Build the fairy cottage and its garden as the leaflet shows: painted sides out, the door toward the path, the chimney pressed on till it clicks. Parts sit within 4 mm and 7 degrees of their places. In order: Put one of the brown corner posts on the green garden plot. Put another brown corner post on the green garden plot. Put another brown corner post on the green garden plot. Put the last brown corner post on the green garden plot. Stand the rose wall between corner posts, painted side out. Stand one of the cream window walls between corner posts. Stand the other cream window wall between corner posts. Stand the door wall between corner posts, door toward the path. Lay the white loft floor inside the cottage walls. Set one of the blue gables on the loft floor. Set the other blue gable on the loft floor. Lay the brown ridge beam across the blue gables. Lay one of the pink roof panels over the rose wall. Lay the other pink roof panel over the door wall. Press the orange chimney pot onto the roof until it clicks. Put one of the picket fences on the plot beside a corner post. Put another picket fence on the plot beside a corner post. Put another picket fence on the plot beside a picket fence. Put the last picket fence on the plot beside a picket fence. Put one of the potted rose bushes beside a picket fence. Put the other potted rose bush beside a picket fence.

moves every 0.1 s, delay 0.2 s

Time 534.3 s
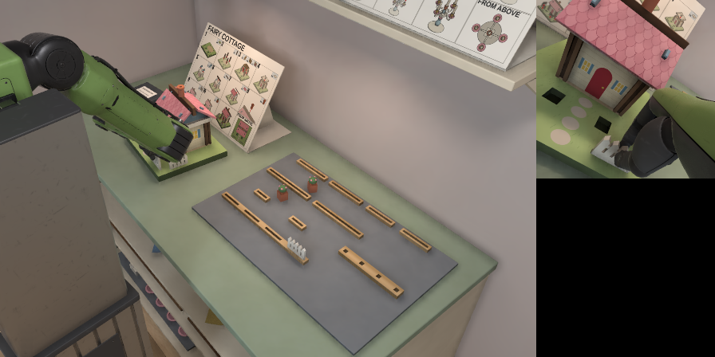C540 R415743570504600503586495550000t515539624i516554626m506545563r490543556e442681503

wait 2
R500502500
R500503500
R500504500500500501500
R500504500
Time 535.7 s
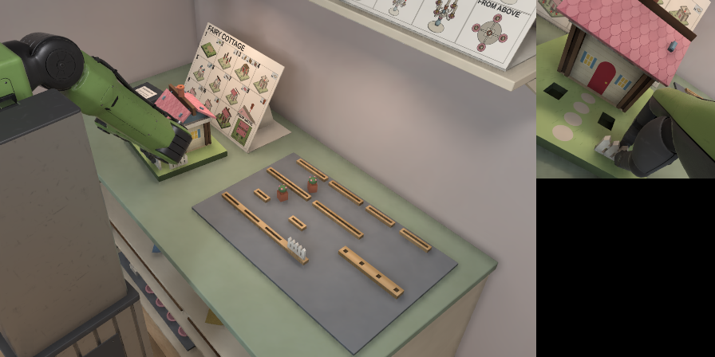C540 R415746570502600502586497550000t515539624i516554625m506545563r490543556e442681503

Rt500498500i500502500
Rt500497500i499503500
Rt500496500i499504500
Rt500494500i499507500m500499505r500498504
Rm500499504r500499505
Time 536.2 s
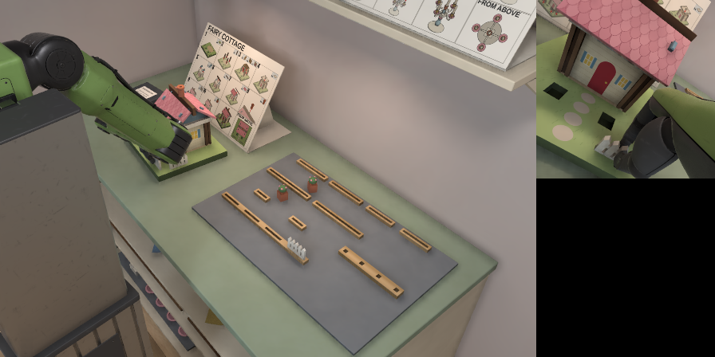C540 R415746570502600502586497550001t515536624i516558626m506545562r490543556e442681503

Rm500499507r500499505
Rm500500504r500499505
R500499500m500501504r500499505
R499493500500500499500m500500502r500499504
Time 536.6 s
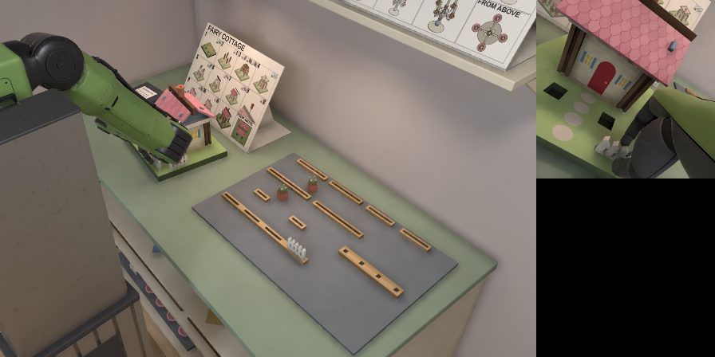C540 R415746570502600502586497550008t515530624i515564626m507544569r490542561e442681503

R499485500501500498500t500496500i499503500m500500502
R499479500502500497500i500503500m500500502
R500475500502499497500
R500471500502499496500m500500502
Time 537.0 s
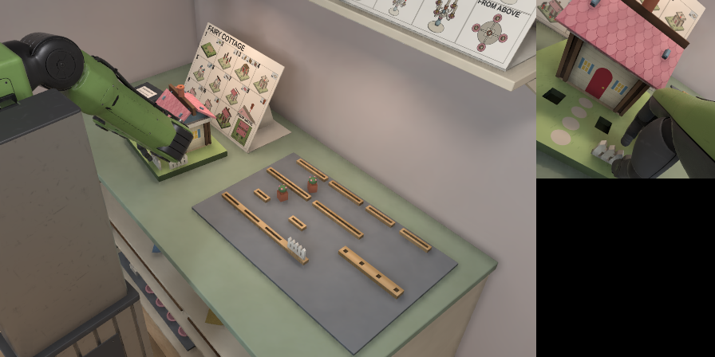C540 R415742570504600503586495550012t515528624i515566626m507544572r490540566e442681503

R502468499503499495500
R516468497504498492500
R533471493506497488500
R544477490506496487500
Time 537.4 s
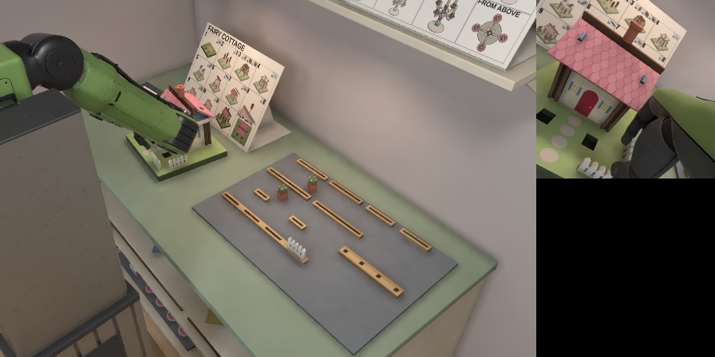C540 R416729570511599508585487551014t515527624i515567626m507544574r490540566e446677506

R545482489506495487500
R541485489505493488500
R535487490503491489500
R528490489501490490500
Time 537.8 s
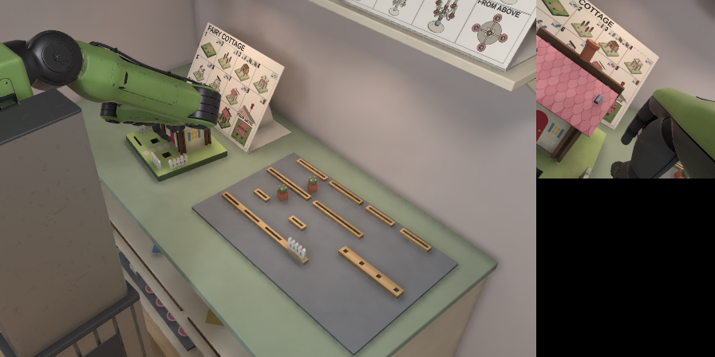C540 R435720566528594518577467555014t515527624i515567626m507544574r490540566e461661508

R523494488499489493500
R517500486497488495500
R513507485494488498500
R509517486492489502500
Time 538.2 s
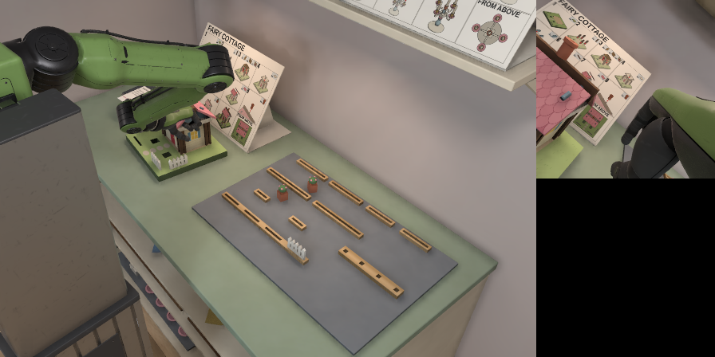C540 R447716561536590524563458566014t515527624i515567626m507544574r490540566e468640514

R506524490491492506500
R503524495492496508500
R501521498494498508500
R501516498495499506500
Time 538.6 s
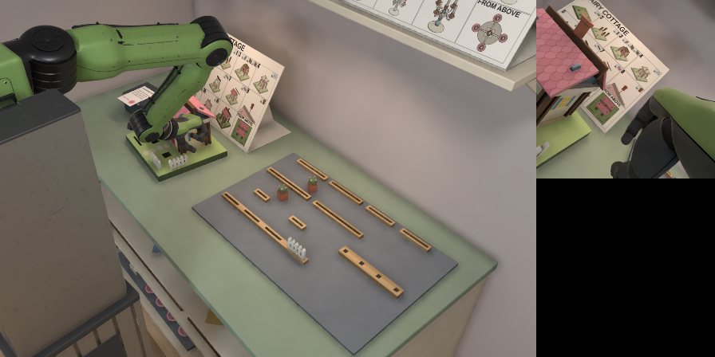C540 R450724556528594519554468578014t515527624i515567626m507544574r490540566e467628522

R501511499497499504500
hold
hold
hold
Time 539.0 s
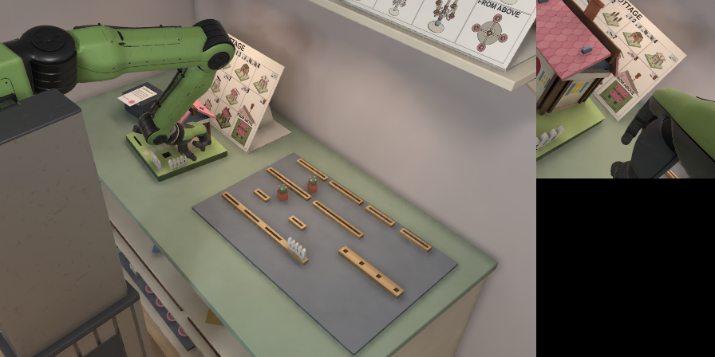C540 R450730556520597514555477581014t515527624i515567626m507544574r490540566e468629520

hold
R499501499
hold
R500500499500500500500
hold
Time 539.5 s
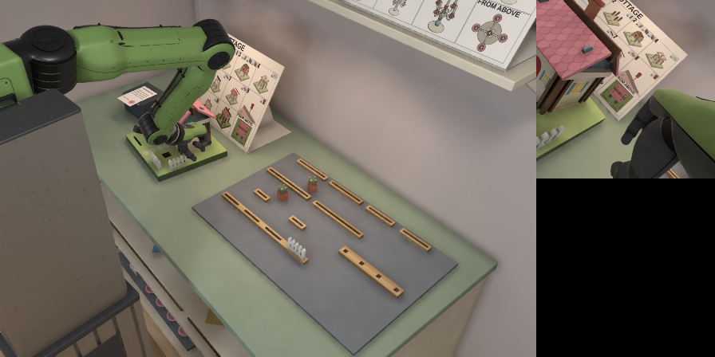C540 R450730556520597513555478581014t515527624i515567626m507544574r490540566e468629520

hold
hold
B497500497
B488500491
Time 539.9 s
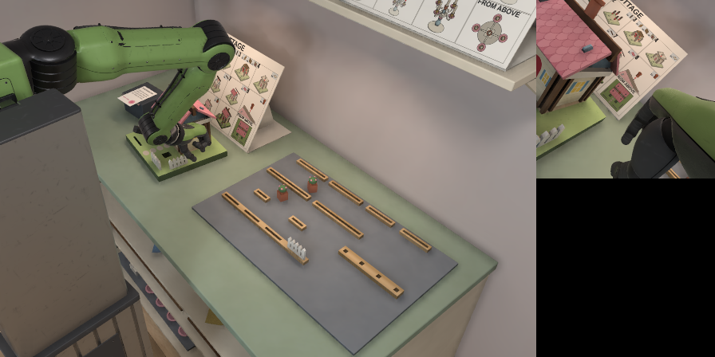C540 R450730556520597513555478581014t515527624i515567626m507544574r490540566e468629520

B475500481
B462501469
R504499496 B451502459
B442503455
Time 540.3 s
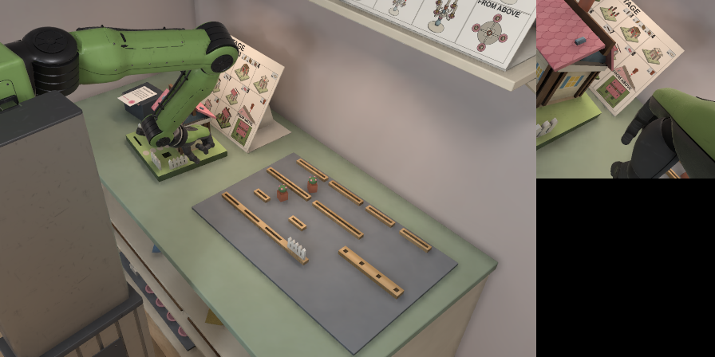C540 R454730552521597512556478580014t515527624i515567626m507544574r490540566e473629514

R502499498 B438503453
B436503452
B437504453
B442503456
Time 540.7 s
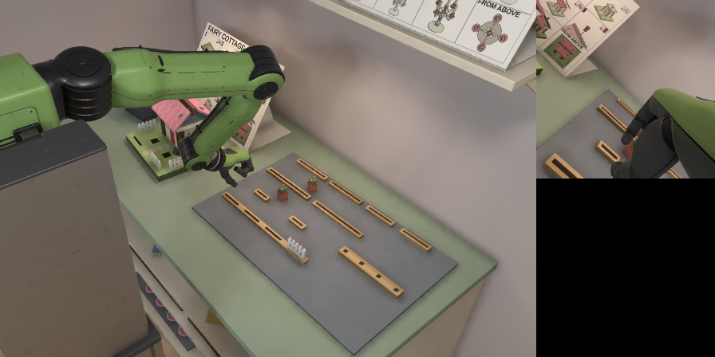C540 R485730523522597510565478572014t515527624i515567626m507544574r490540566e498629486

B449503464
R498500501 B459502472
B471502480
R497500503 B485501491
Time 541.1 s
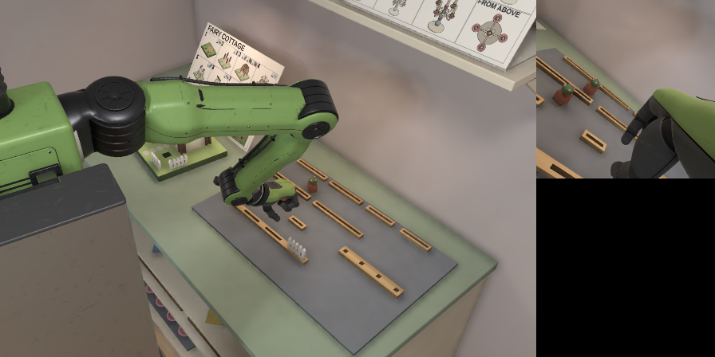C540 R513730490522597508574478563014t515527624i515567626m507544574r490540566e520628452

hold
hold
hold
hold
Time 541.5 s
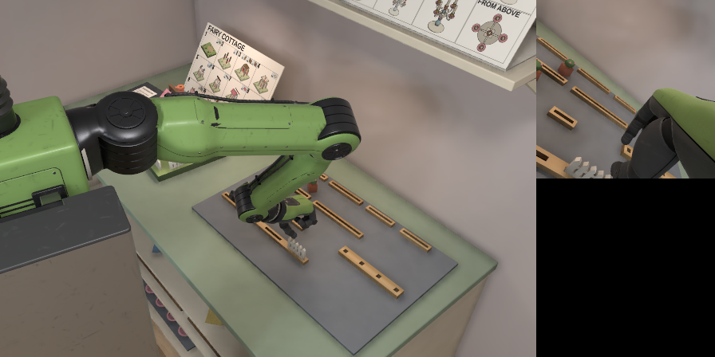C540 R520730479523597507576478561014t515527624i515567626m507544574r490540566e526629441

hold
R500500499
R499500501
hold
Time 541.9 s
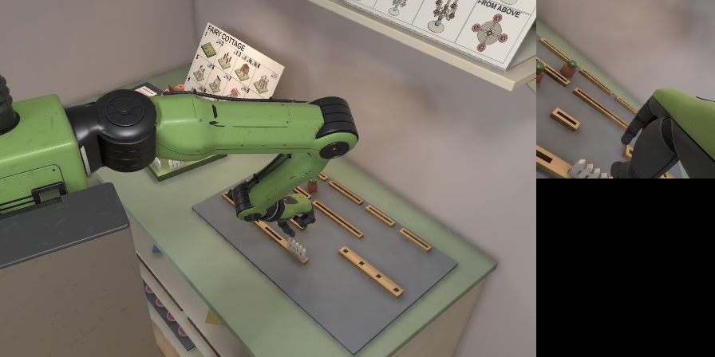C540 R520730480523597507576478561014t515527624i515567626m507544574r490540566e526629441

hold
hold
R500503499499500502500 B500500500
R500507498499499504500
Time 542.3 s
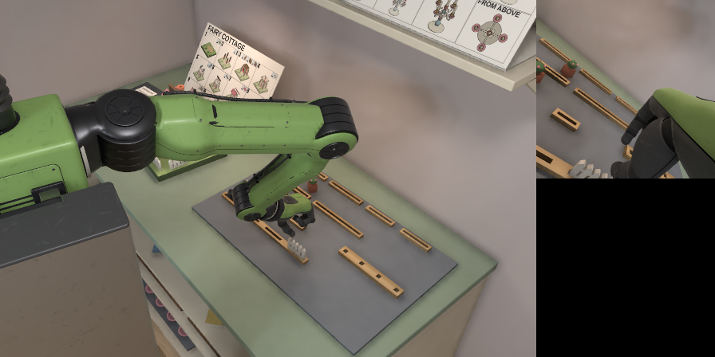C540 R519730481523597507576478561014t515527624i515567626m507544574r490540566e526629441

R501510499498499505500
R501511500498499505500
R501510500499499505500
R500507500499499504500
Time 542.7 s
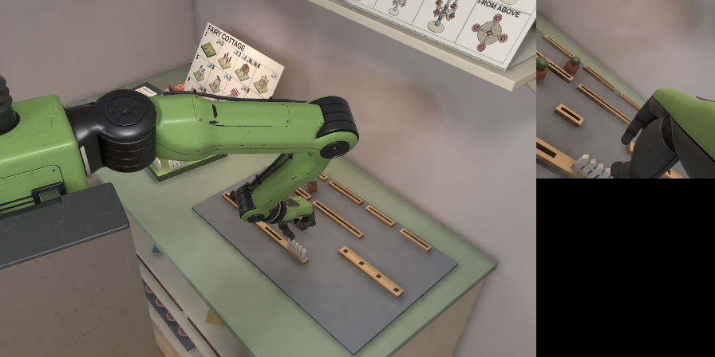C540 R519733480519598505576482562014t515527624i515567626m507544574r490540566e526629440

R500504500
hold
hold
hold
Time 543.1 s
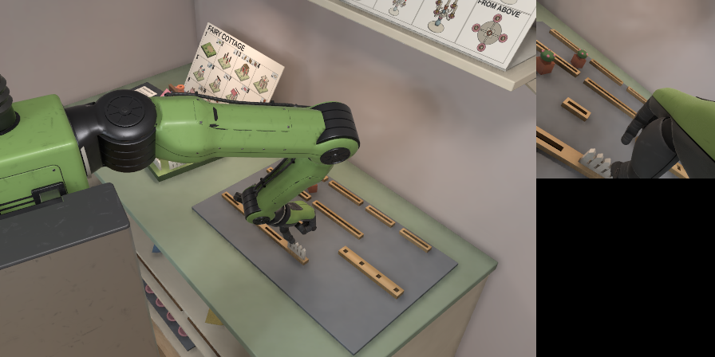C540 R520736480513599504577487563014t515527624i515567626m507544574r490540566e526630438

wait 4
R500502501500499502500
R500505501499499504500
R500508501499499504500
R500509501499499505500
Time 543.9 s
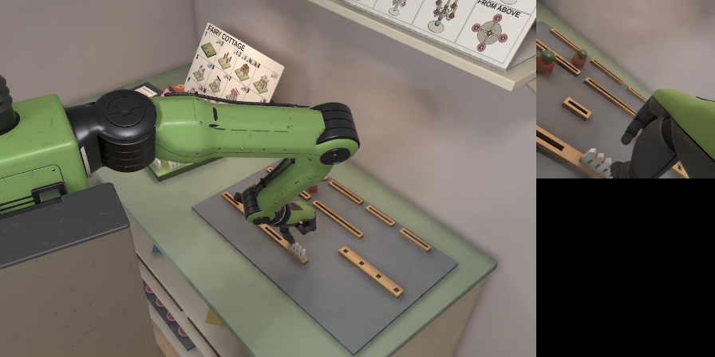C540 R519736480512599504576488563014t515527624i515567626m507544574r490540566e526630439

R500508501499498505500
R500507501499498504500
R500507500499499504500
R500508500
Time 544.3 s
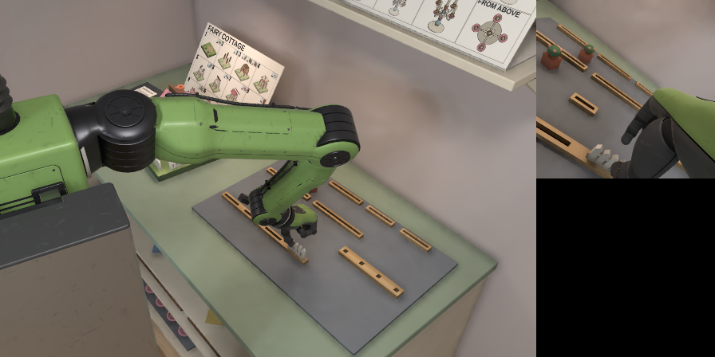C540 R519740480505600503576494565014t515527624i515567626m507544574r490540566e527631437

R500508500500500502500
R500507500
R500506500
R499505501
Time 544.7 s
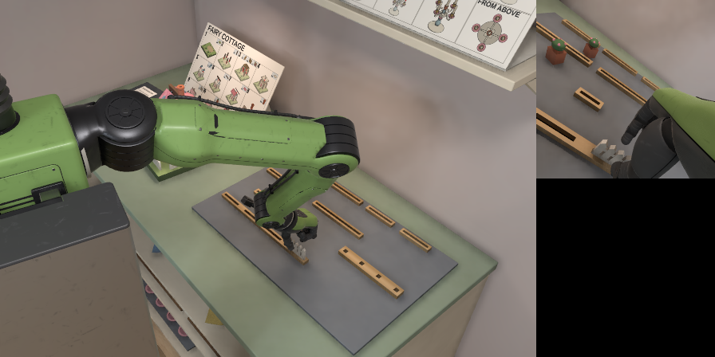C540 R519743480501600502575498566014t515527624i515567626m507544574r490540566e527634433

hold
R500501500
R500500500
Rt500504500i500494500
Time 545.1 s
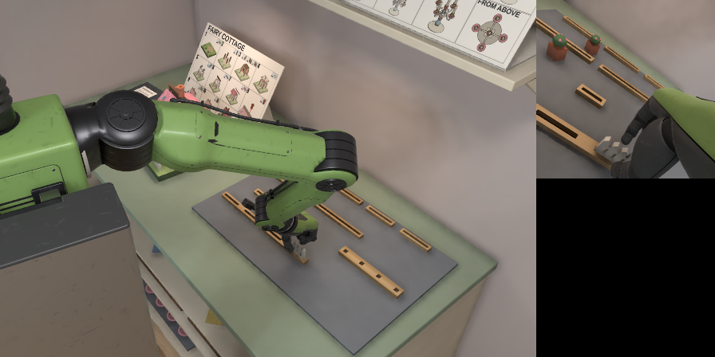C540 R519745481501600502575498566014t515527624i515567626m507544574r490540566e527638429

hold
Rt500504500i500494499
Rt500504500i500494499
hold
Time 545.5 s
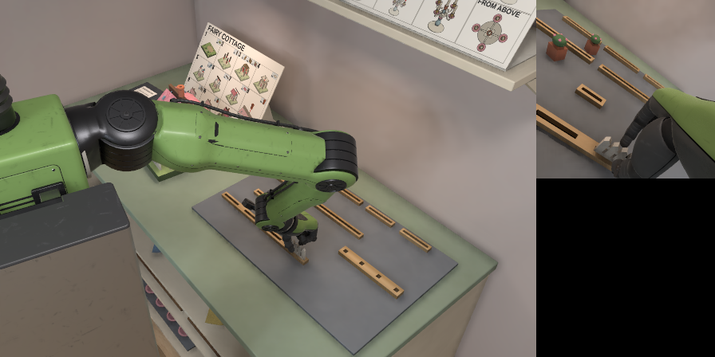C540 R519745481501600502575498566008t515530624i515562626m507544574r490540566e527638429

Rt500504500i500496500
Rt500504500i500497500
Rt500504500i500496500
Rt500504500i500496500
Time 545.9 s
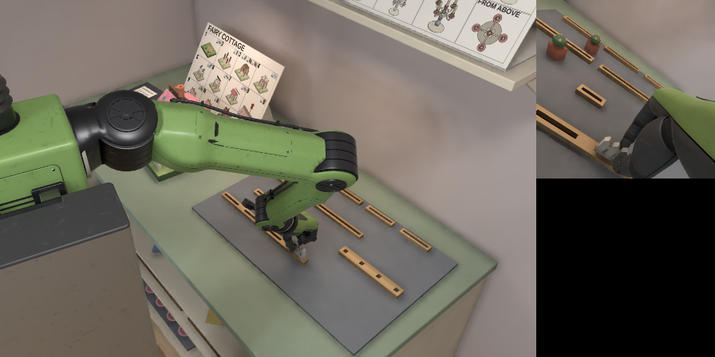C540 R519745481501600502575498566001t515534624i516556625m507544574r490540566e527638429

Rt500501500i500499500
Rt501505498i501496498m500499499r500500499
Rt501510497i502491496m500500497r500500497
Rt501512496i502488495
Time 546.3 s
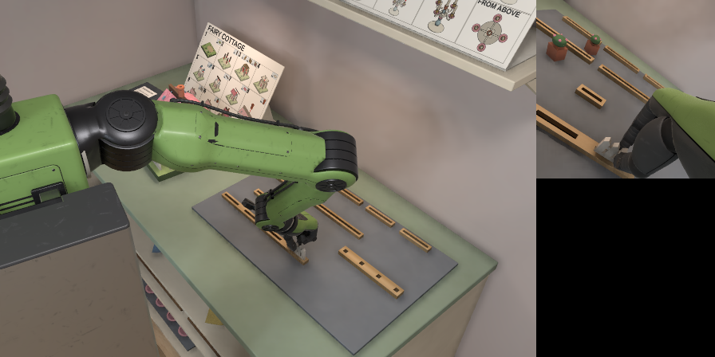C540 R519745481501600502575498566000t515536625i516555626m507544574r490540566e527638429

Rm500500497r500500497
Rm500500497r500500497
Rm500500497r500500497
Rm500500497r500500497
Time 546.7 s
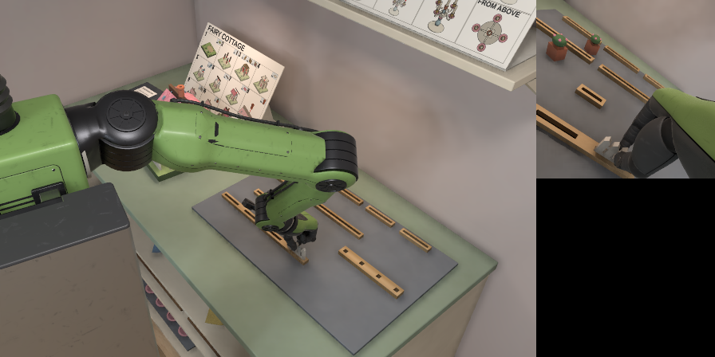C540 R519745481501600502575498566000t515538624i516554625m507544571r490540562e527638429

hold
Rm500500497r500501497
R500499500
R500497500m500500497
R500496500m500500497r500501499
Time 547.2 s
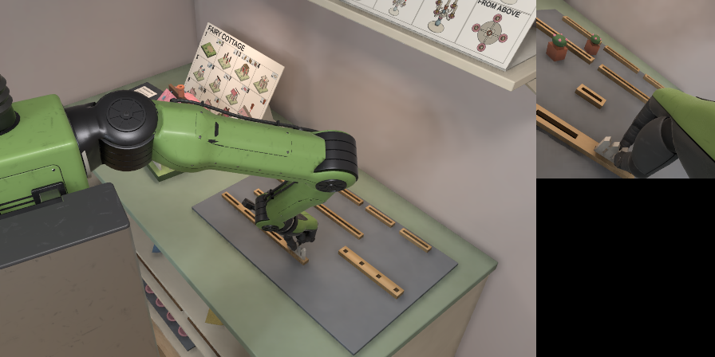C540 R519745481501600502575498566000t515538624i516554625m507544567r490541558e527638429

R500496500
R500496499
R499496499m500501499r499501499
R499494500500500499500
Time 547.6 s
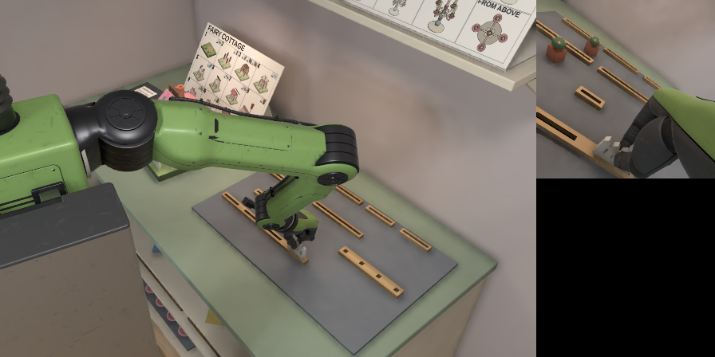C540 R519744481501600502575498566000t515538624i516554625m507544563r490542556e527635431

R498491500500500497500
R497489500501501496500
R497488498501501495500
R497488498501501494500
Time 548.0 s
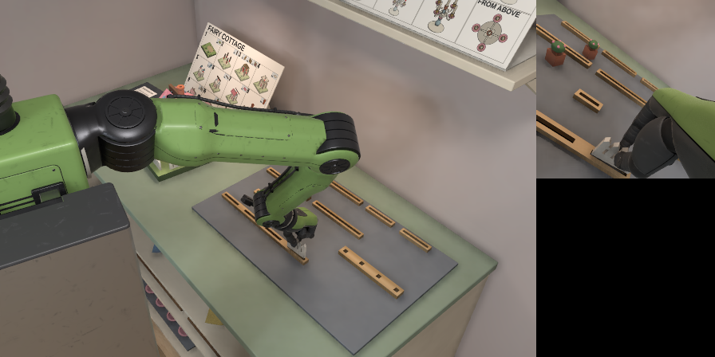C540 R519741481503600502575497566000t515538624i516554625m507545562r489543556e527632435

R497489498501501494500
R497490499501502495500
R498492499501501496500
R499495500
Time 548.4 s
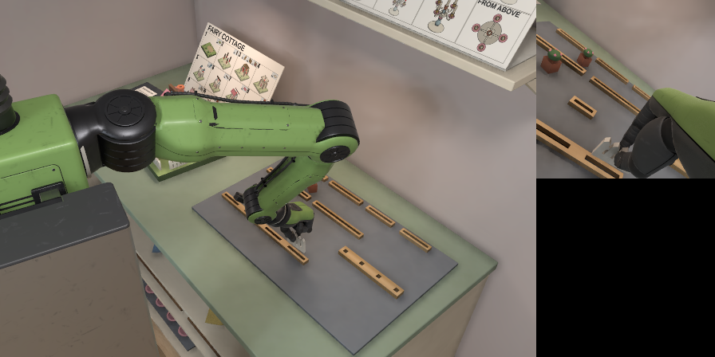C540 R518736480510599504576490564000t515538624i516554625m507545562r489543556e526629439

R500498500500500499500
hold
hold
hold
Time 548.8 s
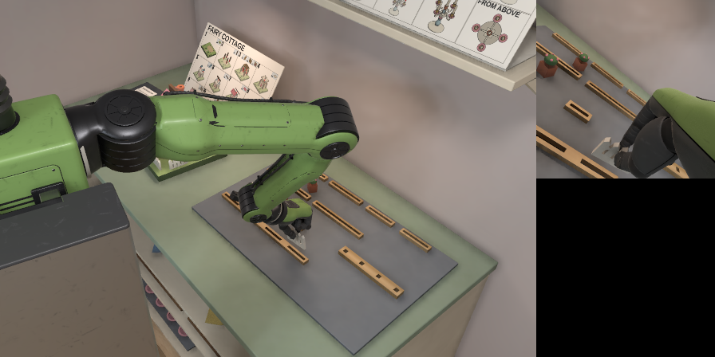C540 R518734480514599505576486564000t515538624i516554625m507545562r489543556e526629440

R497497505502501499500
R493494510503502498500
R488491515505504497500
R484487520506505497500
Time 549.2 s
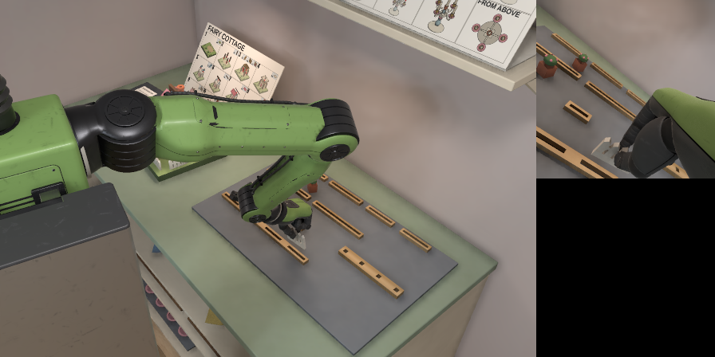C540 R518734481515599506576485563000t515538624i516554625m507545562r489543556e526630439

R479484523506507497500
R474481523505508497500
R470480522503508499500
R468480520502508500500
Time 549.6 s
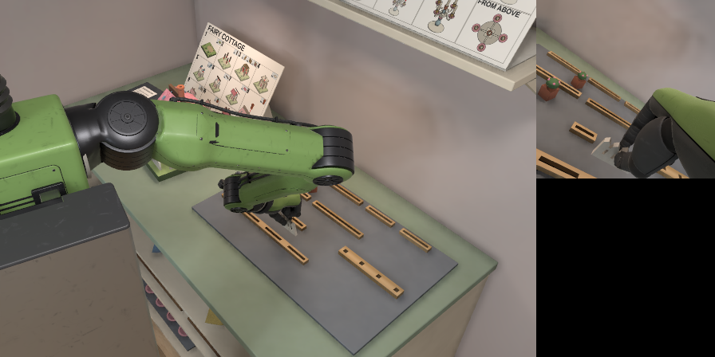C540 R511729489520597511580477556000t515538624i516554625m507545562r489543556e525641433

R466480518501508502500
R465480516500506503500
R468482513499505504500
R472484509498504504500
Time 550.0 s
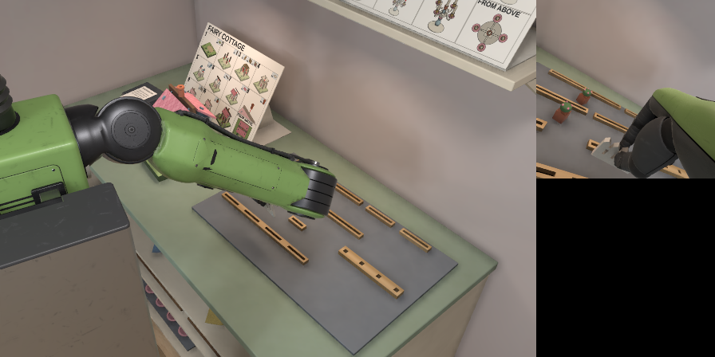C540 R498721497521597511586476545000t515538624i516554625m507545562r489543556e517659431

R479488506498502503500
R485492504499501502500
R492496502t502511496
R497498500500500501500
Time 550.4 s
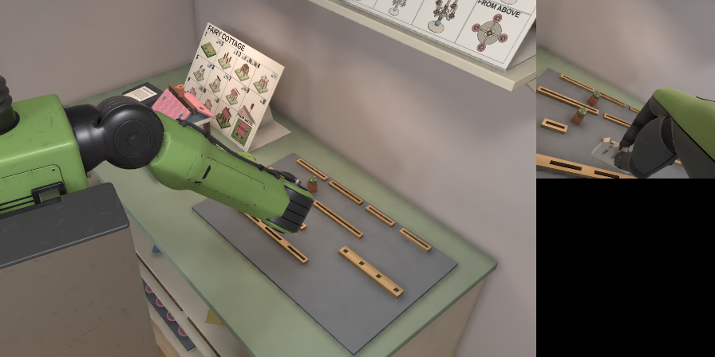C540 R485714502516598508590482540000t515538624i516554625m507545562r489543556e508670435

R500500500500500500500
R500500500
hold
B507500505
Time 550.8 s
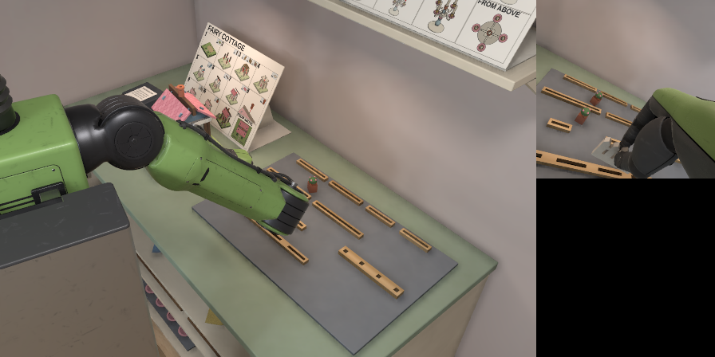C540 R483713502515599507590483540000t515538624i516554625m507545562r489543556e506671436

B518500514
B531501525
B542501534
B552502541
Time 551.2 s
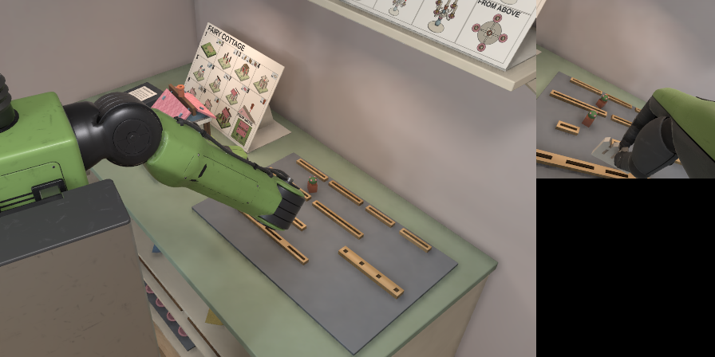C540 R478713507514599508589483542000t515538624i516554625m507545562r489543556e503671440

R498500502 B559502547
B564503552
B566503553
B565503552
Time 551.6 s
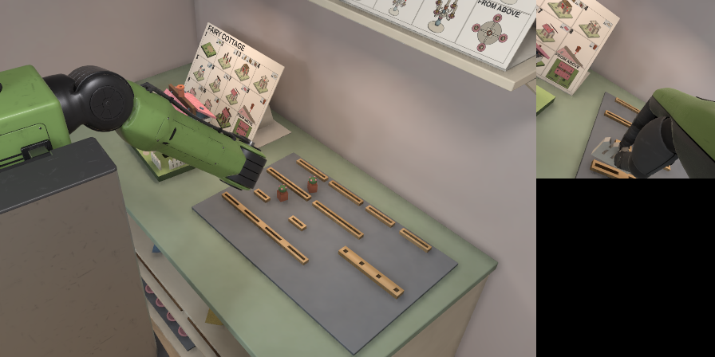C540 R450713534513599510583483553000t515538624i516554625m507545562r489543556e485671468

B561503548
B555503544
B546502536
B535501527
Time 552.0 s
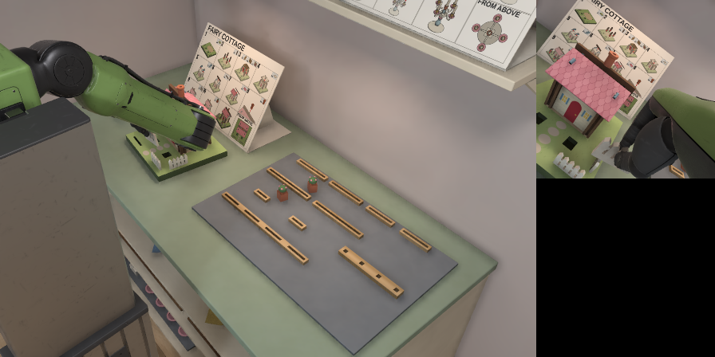C540 R412713561512599511574483565000t515538624i516554625m507545562r489543556e457671501

B523501517
R503499497 B510501508
hold
hold
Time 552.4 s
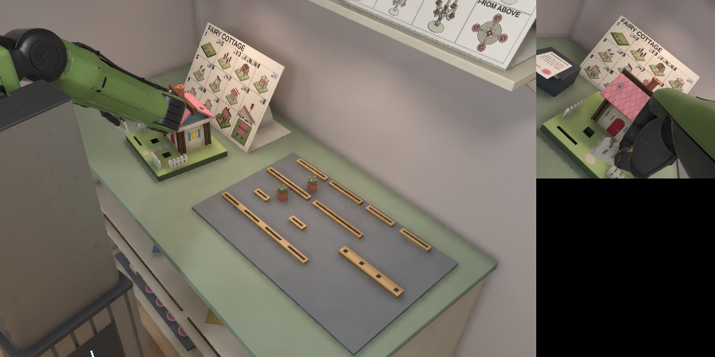C540 R392713572512599512569483570000t515538624i516554625m507545562r489543556e438671518

hold
hold
hold
hold
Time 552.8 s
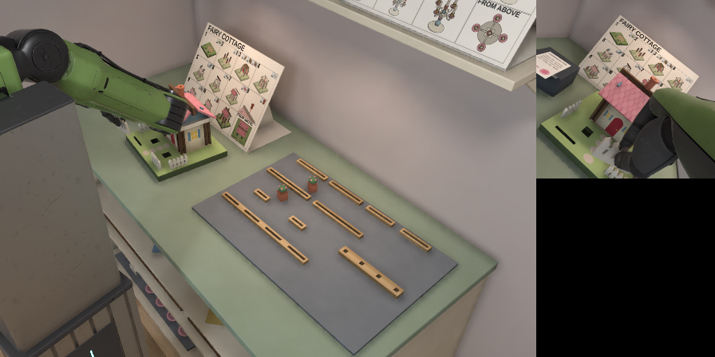C540 R393713571511599512569483570000t515538624i516554625m507545562r489543556e438671518

hold
R501502505500501500500 B500500500
R500506511500502500500
R499508515500503501500
